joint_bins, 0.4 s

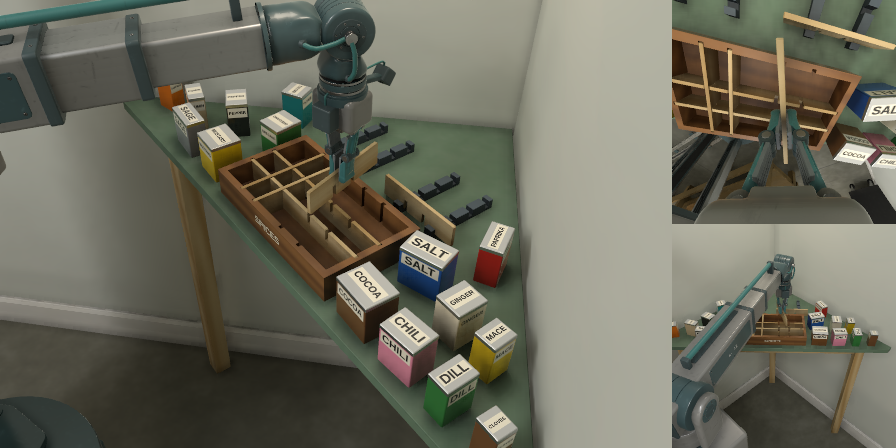R joints -21 94 90 125 0 -94 -38, 679 241 120, 0 0 -100, 86 -51 0, 5. Torso joints 630. Camera 782 -543 711, -11 74 -66, 99 14 0

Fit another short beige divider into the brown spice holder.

128 127 120 120 128 129 163 0 128
